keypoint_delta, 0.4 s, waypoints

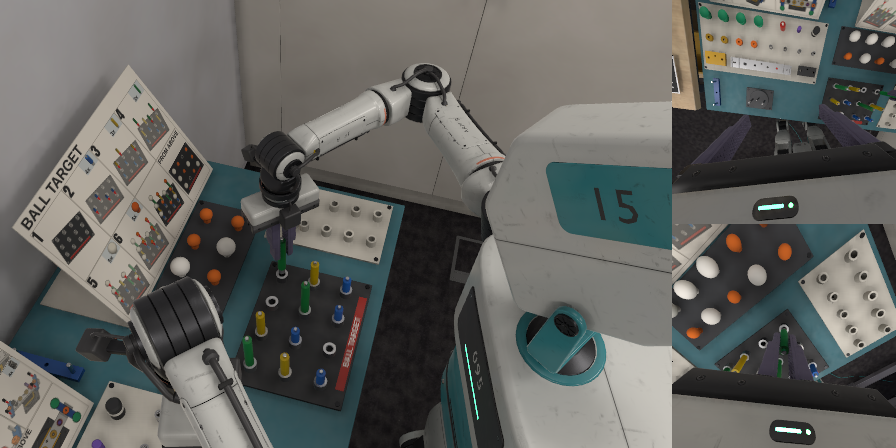R -46 990 682, 0 100 0, 86 0 51, 15. L -105 733 251, 0 100 0, -4 0 100, 128. Camera 1949, 5 80 60, 100 -6 0

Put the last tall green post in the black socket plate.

R499509500513500509487500493 L500500500
